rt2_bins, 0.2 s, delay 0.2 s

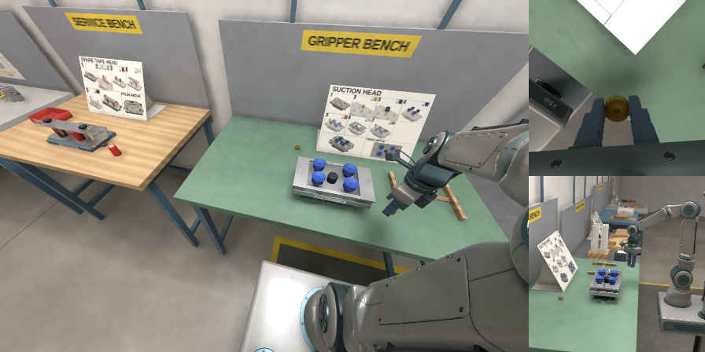R 354 -128 132, 0 0 -100, 72 -69 0, 25. Base. Head 14 49. Camera -1 169 589, 64 16 -75, 25 -97 0

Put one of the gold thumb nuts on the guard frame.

0 137 130 130 128 128 157 220 128 128 128 128 128
